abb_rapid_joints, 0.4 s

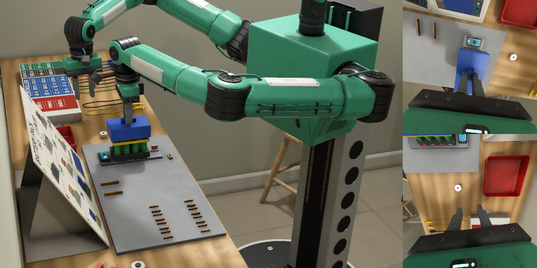R joints -45 115 42 101 107 -81 -55, 547 -455 992, -1 1 -100, 99 -14 -1, 36. L joints 96 -15 -88 68 -84 92 -115, 516 -242 987, -1 0 -100, -30 -95 0, 11. Torso joints 577. Camera 1294 1138 1767, -53 -71 -46, -81 59 3
T_ROB_R: MoveAbsJ [-45.3,115.2,42.3,101.0,106.8,-81.2,-54.7], vmax, fine, tool0;
T_ROB_R: g_MoveTo 36.3;
T_ROB_L: MoveAbsJ [96.4,-15.3,-88.1,67.5,-84.3,92.4,-114.6], vmax, fine, tool0;
T_ROB_L: g_MoveTo 11.1;
Set_torso [576.6];

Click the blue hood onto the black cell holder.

T_ROB_L: MoveAbsJ [95.9,-15.2,-88.5,67.8,-84.6,92.0,-114.5], vmax, fine, tool0;
T_ROB_L: g_MoveTo 6.9;
